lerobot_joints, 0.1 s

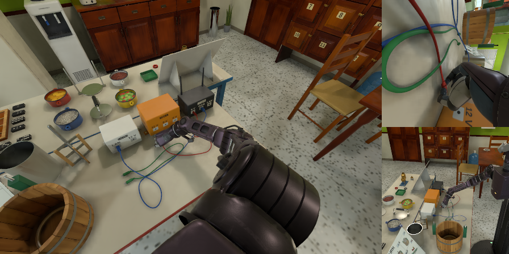R joints 15 43 -24 59 110 -43 -141, 506 -333 4, 66 -9 -74, 13 99 0, 2, tips 15 28 91, 16 48 92, 6 37 54, -8 34 49, -18 34 44. Torso joints 751. Base. Head -52 51. Camera 97 -63 687, 39 -50 -78, -79 -61 0
{"j1.pos": 15.1, "j2.pos": 43.2, "j3.pos": -23.6, "j4.pos": 58.9, "j5.pos": 110.4, "j6.pos": -42.9, "j7.pos": -141.1, "grip.pos": 2, "thumb_x.pos": 14.9, "thumb_y.pos": 27.9, "thumb_z.pos": 90.6, "index_x.pos": 15.5, "index_y.pos": 47.8, "index_z.pos": 92.0, "middle_x.pos": 5.8, "middle_y.pos": 37.1, "middle_z.pos": 54.4, "ring_x.pos": -8.2, "ring_y.pos": 33.8, "ring_z.pos": 49.0, "little_x.pos": -17.9, "little_y.pos": 33.6, "little_z.pos": 44.0, "t1.pos": 751.4, "forward.pos": 0.0, "left.pos": 0.0, "turn_left.pos": 0.0, "pan.pos": -52.3, "tilt.pos": 50.8}

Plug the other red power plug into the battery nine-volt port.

{"j1.pos": 14.7, "j2.pos": 44.6, "j3.pos": -24.3, "j4.pos": 61.6, "j5.pos": 109.4, "j6.pos": -41.8, "j7.pos": -137.8, "grip.pos": 0, "thumb_x.pos": 17.1, "thumb_y.pos": 46.4, "thumb_z.pos": 79.9, "index_x.pos": 19.4, "index_y.pos": 29.9, "index_z.pos": 78.9, "middle_x.pos": 5.8, "middle_y.pos": 38.1, "middle_z.pos": 52.4, "ring_x.pos": -8.2, "ring_y.pos": 34.8, "ring_z.pos": 48.0, "little_x.pos": -17.9, "little_y.pos": 34.6, "little_z.pos": 43.0, "t1.pos": 751.4, "forward.pos": 0.2, "left.pos": -0.1, "turn_left.pos": 0.0, "pan.pos": -52.2, "tilt.pos": 50.8}
